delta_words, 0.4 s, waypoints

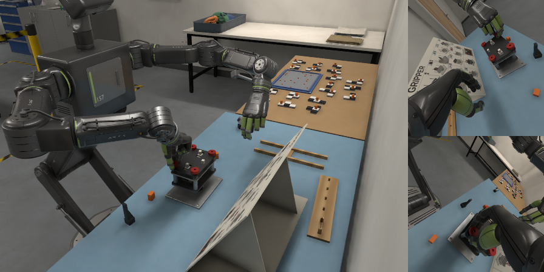R -103 542 786, 0 100 1, 26 -1 97, 21, tips 15 29 125, 24 65 125, 6 65 126, -10 40 66, -22 40 59. L 146 512 914, 0 100 0, 40 0 92, 29, tips 15 -25 124, 23 -69 125, 7 -70 126, -10 -40 66, -22 -39 60. Base. Camera 673, -1 50 87, 100 2 0

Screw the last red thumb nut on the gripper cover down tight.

R down 2 ccw 4 close 16t500508498i499496499m500496499r500500499l501500498 L right 0 close 1t500500500i500501500m500499500r500500499l500500500 B500500500
